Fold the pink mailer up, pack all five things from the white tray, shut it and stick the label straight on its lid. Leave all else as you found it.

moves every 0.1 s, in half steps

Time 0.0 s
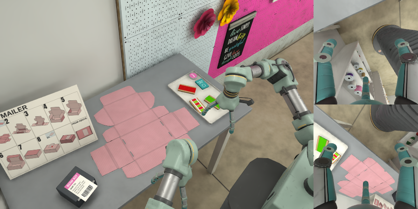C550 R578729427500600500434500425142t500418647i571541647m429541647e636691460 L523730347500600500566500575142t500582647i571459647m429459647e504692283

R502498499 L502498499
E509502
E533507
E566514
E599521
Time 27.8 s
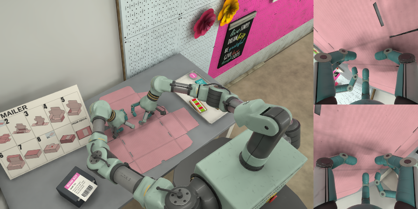C550 R483776457458587474427450453047t500469632i527516633m473516633e574719447 L468775447542586527427550454048t500532633i528484633m472484633e457716361

R538424520518500471500 L467424477481500531500
R562422529522500466500 L447422463477500535500
R571430533522500466500t500501500 L438430456477500535500
R556450526516500474500t500501500 L446450465484500526500
R533472516510500485500 L469472478490500515500
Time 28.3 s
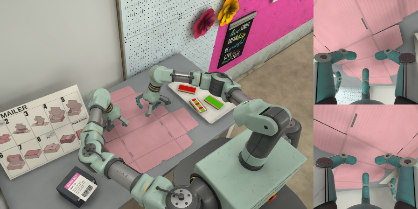C550 R493764462476596486419472449047t500468633i527516633m473516633e576705453 L458763441523596515419528448048t500532633i528484633m472484633e452704361

L487488490
hold
hold
R504496498
hold
hold
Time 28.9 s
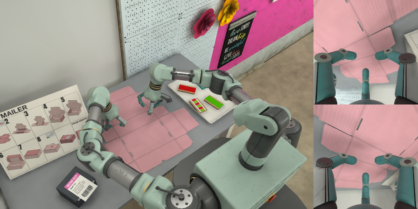C550 R495762463479597487418476448047t500469633i527516633m473516633e576704454 L456762440520597513418524448048t500532633i528484633m472484633e451703361

hold
hold
R504496498
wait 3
R535506523502500494500 L478508483498502506500
R571518549506500489500 L454524468493502512500
R603536569510502485500 L439548461489500517500
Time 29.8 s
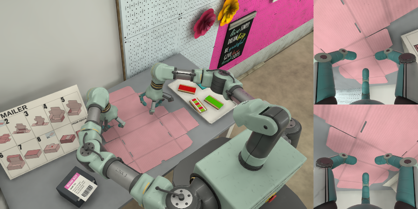C550 R499763466481598489418478448047t500469633i527516633m473516633e579704455 L453763438518598512417522448048t500532633i528484633m472484633e451703360

R611554573511500483500 L442568464489500517500
R589574558510500485500 L460578473490500515500
R558586536507500488500 L478580480
R529578515 L490568487497500508500e520530516
R512560504 L497556490e518524512
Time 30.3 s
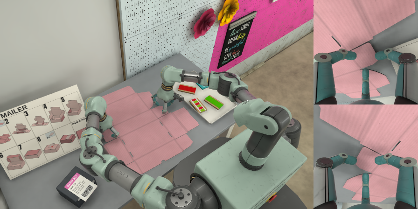C550 R514776477490599494416488447047t500469633i527516633m473516633e586710456 L445776433510599506416512447048t500532633i528484633m472484633e453709360

R502538497 L504536495
R496522492 L508522499
R489510488 L518510507
R482506483 L524504512
R484504485 L523504510
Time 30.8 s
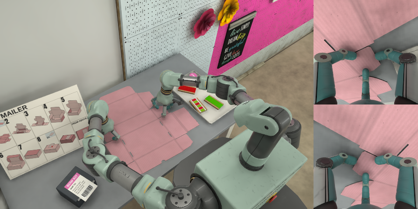C550 R514782476491599495416490447047t500469632i527515633m473516633e584712454 L446782433508600506416510447048t500532632i528485632m472484633e454711361

Rt500499501
R492498491 L513498506t500497501
R495492491t500502501 L512492504
R493484489 L512482504t500495501
R493476489t500504500 L512476504t500494500
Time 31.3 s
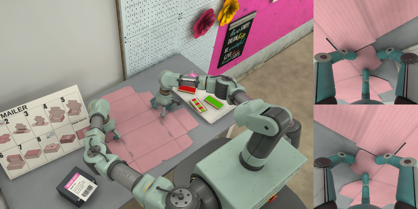C550 R513782476492600495416490447050t500465634i527515633m473516633e583712454 L447782434508600505416509447050t500536634i528485633m472484633e455710362

R495476491t500505499 L513476503t500493499
Rt500507498 Lt500492497
R496488492t500508498 Lt500491497
Rt500509496 Lt500490496
Lt500490496
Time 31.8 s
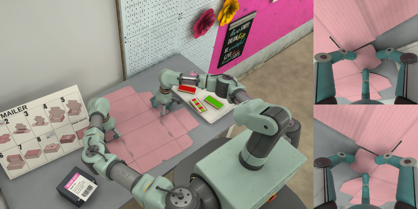C550 R513779475492600495416490447050t500464635i527515633m473516633e584711455 L447779434508600505416509447050t500535635i528484633m472484633e454709362

Rt500510495
L510494503t500490496
R492488491t500510496 L512488504t500490496
R490480490t500511497 L513480506t500489497
R487468487 L519470508
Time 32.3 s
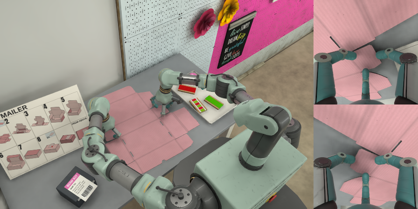C550 R513779476492600495416490447049t500465634i527515633m473516633e584710455 L447779434508600505416509447049t500534634i528485633m472484633e454709361

R481462485t500511497 L525462510
R473456479t500511497 L533456516
R463452473t500512497 L541454522t500489497
R451458466495500506500 L550460527503500492500
R437468457491500511500 L558468530508502486500t500488497
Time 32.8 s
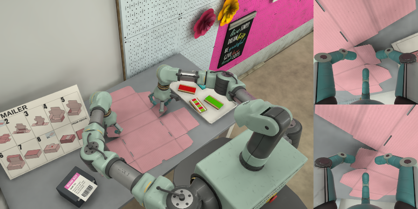C550 R510770474492600496415491447049t500465635i527515633m473516633e582706455 L450770436507600505416509446049t500534635i528484633m472484633e453705363

R425484450487498520500t500513497 L555486531512502479500
R414504444483498525500t500513498 L549506529514502473500t500489499
R417522447480498528500 L538524523516500470500
R431524455480500528500t500497507 L529530518518500468500t500504507
R440510460481500531500t500493505 L529526515518500468500t500510508
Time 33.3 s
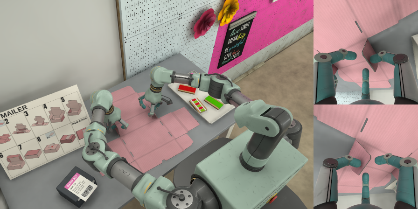C550 R495770465478597486418474449040t500479631i527515633m473516633e575709452 L458770441522597514418526449041t500521632i528484633m472484633e455707363

R452502461482500532500t500492503 L536504516519500469500t500508503
R462506464483500530500t500492502 L538502513520500472500t500508501
R467514474485500529500t500494501 L535510510518500474500t500506500
R472522483486500524500t500495501 L528518512516500477500t500504499
R477528487488500521500 L521528512512498482500
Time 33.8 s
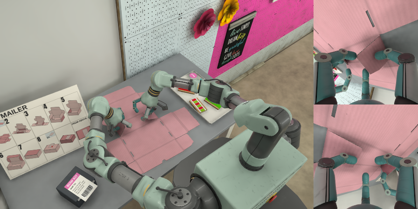C550 R486772459461589475425454453047t500469635i527515633m473516633e575716449 L465772445540588525425547453048t500532633i528484633m472484633e455714361

R482530488492500514500t500498500 L518530509508498486500t500502500
R489530488 L516530505
R495524491 L513528503i498502499m501503499
R499522492 L509524502t500502503
R497522490 Li498502499m501505497
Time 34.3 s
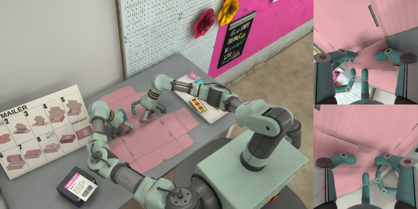C550 R484775458456586473428449454047t500468633i527515633m473516633e574719447 L467776447544585528428552455050t500531630i529483633m472481635e458717362

R497520490 Lt500501504i497502499m502504499
R499504492498500499500 L506496499498500503500t500498503i494504497m505506497
R501482493503500492500t500499502 L504474498493500509500t500497503i492506497m507507497
R513460500508500483500 L492450491488500518500t500497502m507507496
R530438511514500476500t500500501e494438523 L472432478483500528500
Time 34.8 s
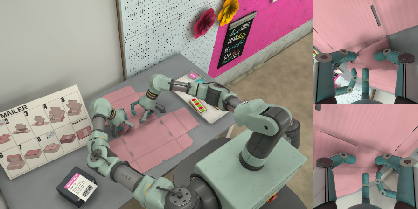C550 R483774458461589475425454453048t500467635i527515633m473516633e573717448 L467774447540588525425547453041t500528632i525486632m476485633e457715362

R553426527521500468500t500501500 L449424464481500533500t500503501i503498501m496499500e472428500
R567428535523500465500t500501499 L437432454480500535500t500504501
R559446532517500472500t500501498 L444450461483500528500
R538468520511500483500 Li502499500m498499500
R520486511 L484486488494500508500
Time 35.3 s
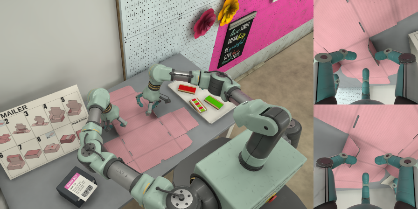C550 R493763463477596486419473448047t500468634i527515633m473516633e575704453 L457763440523596515418527449047t500532632i527484633m473485633e451704361

hold
hold
hold
hold
hold
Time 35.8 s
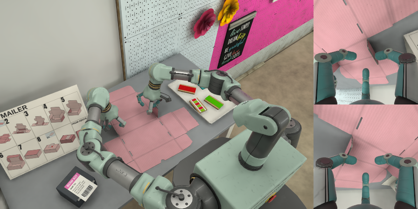C550 R494762464479597488418476448047t500468633i527515633m473516633e575704453 L456763439521597513418524449047t500532633i527484632m473484632e451703361

hold
R519486479504496495500 L498522506494500511500
R535472459507490491500 L494550511487500520500
R552462432512484489500 L497576510483500528500
R558460411514478488500i499500500m501500500 L501586506483500528500
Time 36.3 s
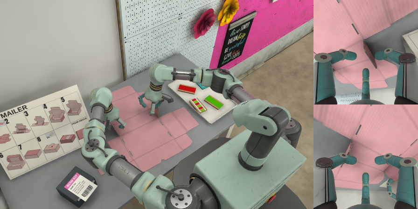C550 R497760461482598489419479445047t500468633i527515633m473516633e578701455 L454767440515598509417518448047t500532633i527484632m473484632e455704366

R555468396516474490500t500502499i496498498m504498498 L502582501486500524500
R548478385516472490500t500499500i499500500m501500500 L500570497488500521500
R538488379515472491500t500501500 L495544491
R530494376513472493500i502501501 L488522486
R526498375514470496500 L479506481
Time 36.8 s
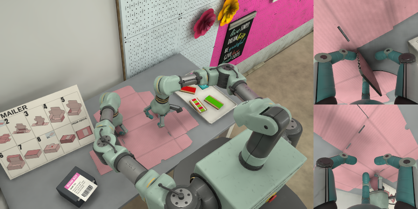C550 R507756440490599498429491430045t500469633i526515632m474515632e581696457 L453782441501600500415501447047t500532633i527484632m473484632e462709371

R525502372514470496500m499500500 L475498480
R527506370512470494500 L472496480
R527514373512472494500t500499500 L477494481
R524532381511474493500e438520466 L481494485
R521556394509476495500e442542461 L489490488
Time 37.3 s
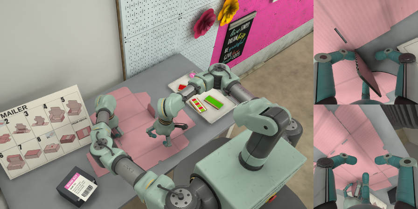C550 R512758414493600506445501416046t500469633i527515633m473515633e571694453 L448782437500600500415500447047t500532633i527484632m473484632e459710368

R514578422507482495500e457564464 L499470494504500495500
R509592451505488497500e478582467 L510446500507500488500
R503592474e494582475 L521424509513500480500
R501580486 L530418516516500474500
R501554493 L543440524519500469500
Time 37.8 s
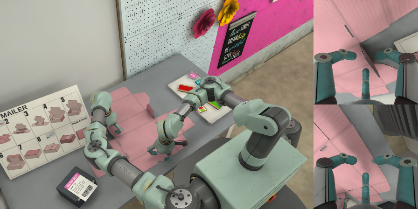C550 R513775404495599509452506412046t500469633i527515633m473515633e565708447 L450773438509599506416510447047t500532633i527484632m472484632e455706365

L549468529521500468500
L552492528522500466500
L552504528522500466500
L548510526522500466500
L545518523521500468500
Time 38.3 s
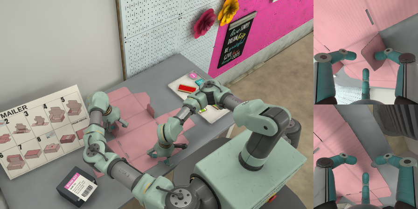C550 R513779403495599509453506412046t500469633i527515633m473515633e566711446 L459770444531593519421536450047t500532633i528484632m472484632e455709363

R503498500 L541524520518500471500
L536530516516500477500
L528532512511500483500
L522532507
L516524505t500499500
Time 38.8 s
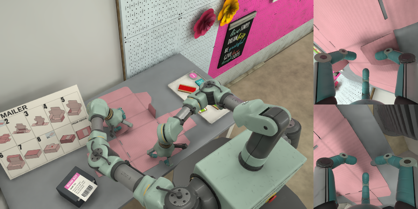C550 R513779403495599509453506412046t500469633i527515633m473515633e566711446 L466775448544586527427552455047t500532632i527484632m472484632e459716364

L510518503
hold
L507510501500500500500
L506490499496500505500t500502502
L502466497493500509500e489470504
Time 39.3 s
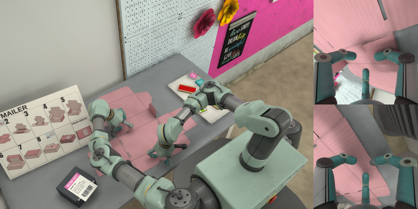C550 R513779403495599509453506412046t500469633i527515633m473515633e566711446 L466776448543586528427551454046t500530631i528484632m472484632e460716365

L487444484487500520500t500503502
L470422474484502530500t500503504i502499503m498498503
L465410470478514544500t500504504
L475402477476532555500t500502502i502499503m498499503
L491412493480558558500
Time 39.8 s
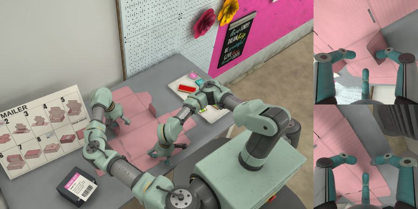C550 R513779403495599509452506412046t500469633i527515633m473515633e566711446 L462765445527595517418532453052t500535636i529483635m471483635e455704366

L507430508484578552500
L519454515489596540500
L525472517493606528500
L528488517495614516500
L529500515497616510500
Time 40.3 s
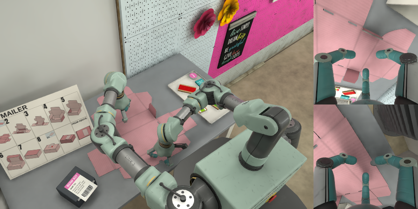C550 R513779403495599509453506412046t500469633i527515633m473515633e566711446 L463755447502600501401502514053t500535636i530483636m470483636e462696375

L532516515499618504500
L533532516500616503500
L530560514500604500500
L526584513500586500500
L517598504500556500500
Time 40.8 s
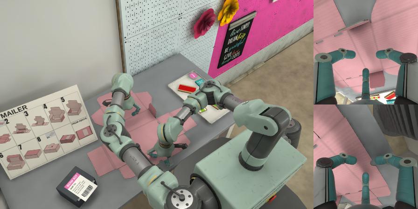C550 R513779403495599509453506412046t500469633i527515633m473515633e566711446 L468763450500600500436500577053t500535636i530483636m470483636e469703380

L510594497502530501500
L505568494
hold
hold
hold
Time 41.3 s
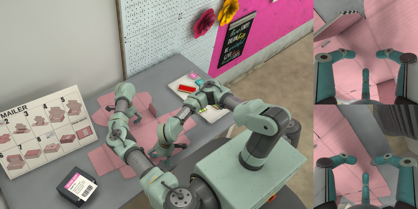C550 R513779403495599509453506412046t500469633i527515633m473515633e566711446 L469776451500600500447500585053t500535636i530483636m470483636e473710380

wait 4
L501496496
R498498499
L501494496
hold
hold
hold
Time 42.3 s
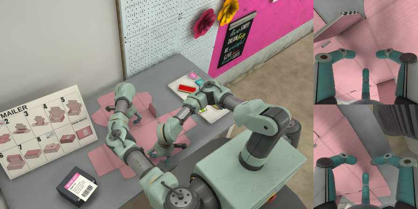C550 R513779403495599509453506412046t500469633i527515633m473515633e566711446 L469776450500600500447500585053t500535636i530483636m470483636e473710380

R511498506500498500500
R517498514
R517498514
R511498509
hold
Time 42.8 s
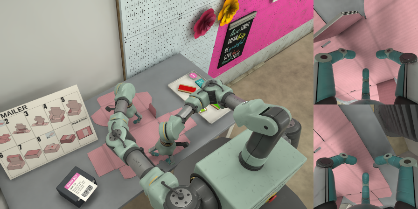C550 R515779406495599509453505412046t500469633i527515633m473515633e568711447 L469776450500600500447500585053t500535636i530483636m470483636e473710380

hold
hold
R503504500502498501500 L513514503
R503510500503498502500 L524528509
R504516501 L525538510
R503516502 L516536505
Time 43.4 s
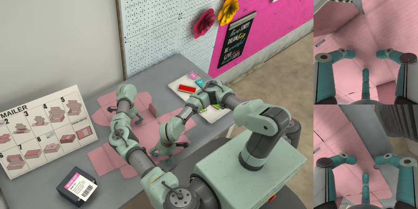C550 R515780406494599510454506411046t500469633i527515633m473515633e569712447 L471779452500600500447500585053t500535636i530483636m470483636e476712381

R503514502 L507532501
R500512503 L504526498
R495508509 L504526495
R490506515
R488504521
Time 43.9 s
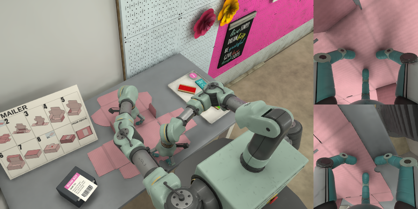C550 R515782407494599510454506411046t500469633i527515632m473515633e570714447 L472782452499600501447499584053t500534635i530482634m470482634e479712383

R488502521
Lm499501502
R492500514502500501500i498499501 Li499501502
R494496511 Li499501503m499501503
R495494509i495498501
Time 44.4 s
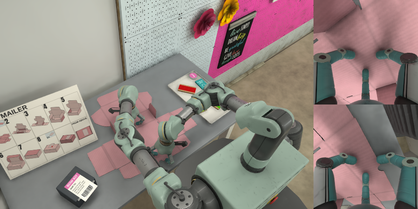C550 R514782408494599509454505411049t500469633i531518633m473515633e570714448 L472782452499600501447499585053t500534635i530482634m470482634e479712383

R497490508503500502500i493497500
R495486506505500504500 Lm498501503
R494474508509500505500i491496499 Lm498501504
R494464508511500506500i490495498 Li499501504
R494468508i489494496
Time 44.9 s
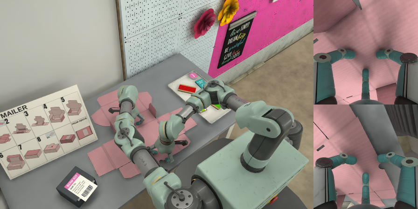C550 R513779409492599512454507411051t500469633i533519636m473515633e569711448 L472782452499600500447499585053t500534635i530482635m471482635e479712383

Ri487494495 Lt500500501m498501504
R495490509503502502500i486493494
Ri486493493 Lm497501504
Ri485493493 Lt500499499
R494496508i484493492
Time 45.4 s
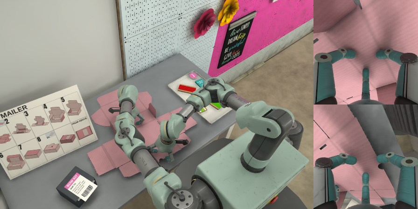C550 R513777409491599514454508412050t500469633i532517635m473515633e569709449 L472781452500600500447500585052t500534635i530483636m471483635e480712384

Ri484493492
R494494508503500502500i484493492 Lt500501501m496499504
R494480511506500505500i484493493e499490502 Lm496498504
R493464512512500507500i484493493e495478503 Li499498503m496497504
R490448515517500511500i484493493 L502526494i499497503
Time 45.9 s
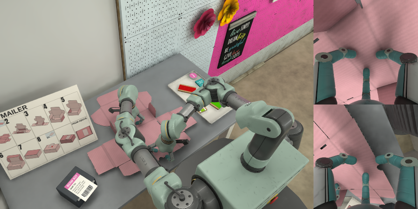C550 R513775409490598516454509412048t500469633i529516633m473515633e569708449 L472781453500600500447500585051t500534635i530485635m471485635e480712384

R489442517520500513500i483493493 Lm495496504
R488438518523502516500 Lm495495504
R485438522524502514500 Li499496504
R484438523526502516500i483493493 Li499495503m495494504
R484440523524500514500i483494493
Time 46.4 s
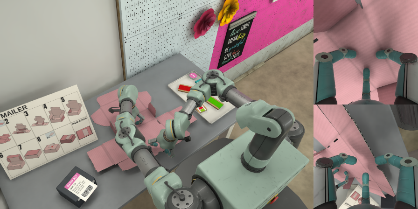C550 R512763411482594528453517413047t500469633i528515631m473515633e565698449 L472781453500600500447500585051t500534635i530485635m471485635e480711384

R484446523522500515500 Li500494503m495493504
R483454525518502512500i485495495 Lt500501501
R487468520512502507500i498500501 Li500494503m495492504
R492474517509500505500i510504506
R492484517i513505506 L505526491500498500500m494494504
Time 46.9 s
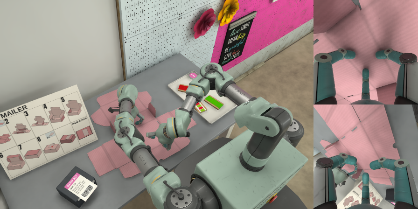C550 R509755416475589539451523416039t500469633i516512629m473515633e563689449 L471781453500600500447500585052t500534635i530482635m470483635e480711384

R489496520i511504504e514512508
R487506523e515526507 Lt500502500
R486514524
R489512517 Li501496504
Lt500501500
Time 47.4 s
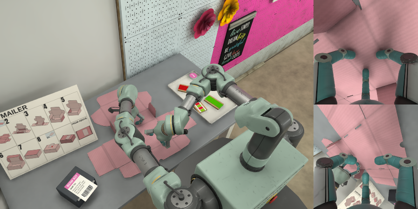C550 R507756420475588539451524416046t500469633i527515632m473515633e565692450 L471781453500600500446500584053t500535635i530482635m470483635e480711384

R498502503
hold
Lt500500499
Lt500499499
Lt500499501i502495504m494494505
hold
hold
R500500500
Lt500501501m493494505
Li503496504
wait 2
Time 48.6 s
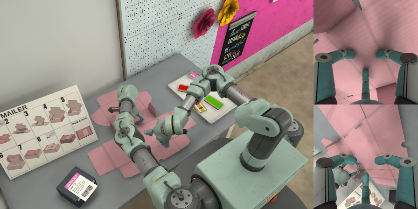C550 R507756420475588539451524416046t500469633i527515632m473515633e565693450 L471781453500600500446500584053t500534635i529482635m470482635e480711384

R520516472488500493500 L503500492
R539536444474500484500 L502476491500494500500t500504503i507493508m489491508e481488492
R552570429462500477500 L504452488502472501500t500516511i515488514m481486514
R552596429457498474500 L507434482503446502500t500518510i521486511m477485510
R536610445462498474500 L511440473504420501500t500513507i515492505m484491505
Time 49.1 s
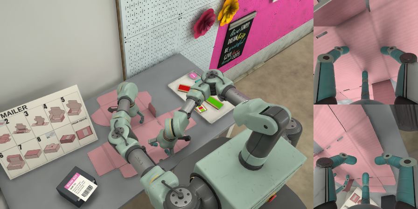C550 R513766411484596524453514413046t500469633i527515632m473515633e566700450 L472777452499600500437499577088t500548645i544472648m453470648e475710381

R520604465468500479500e530604485 L511458467504404501500i503501499m499502499
R507574482480500487500 L513482464506394499500i497504498m506506498
L513500464506392499500i496504498
L512522469506400499500m504503499
R502504497 L510540472506414499500
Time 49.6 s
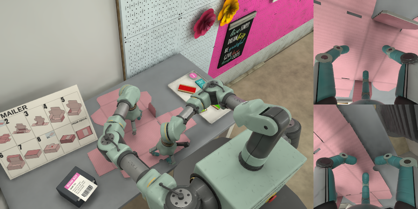C550 R515780406493599510455506411046t500469633i527515632m473515633e570713448 L474774446497600504401497515089t500553647i545473647m454473646e466710374

R501508498 L506546479504442498500
R500512500 L506542487501468498500
R499514502 L502534494
R499512502 L501534496
R495508506
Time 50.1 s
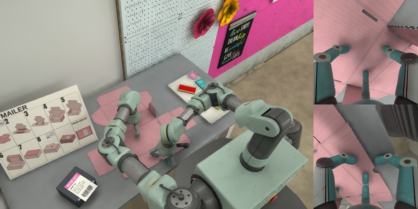C550 R515782406493599510455506411046t500469633i527515632m473515632e570714447 L474779444498600503400498495088t500553647i545475644m455474646e466713373

R491506511 L500530497i501498503
R490502515
R490502515 Li501497504
R493498512502500501500
R495496509505500504500t500501500i500500501 Li501497505
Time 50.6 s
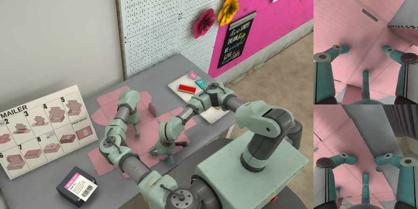C550 R514782408493599510455506411047t500469633i528516632m473515632e570715447 L474779444499600502400499495088t500552647i545475644m455474646e467713374

R498490506508500506500t500500501m501500500
R499484504514500508500t500502500i496498499m504498499 Li501496505
R499474504518500512500t500502499i494497498m505497498
R498468506523500516500i494496497
R494460508528500520500t500499500i498498500m497502501 Li501495504
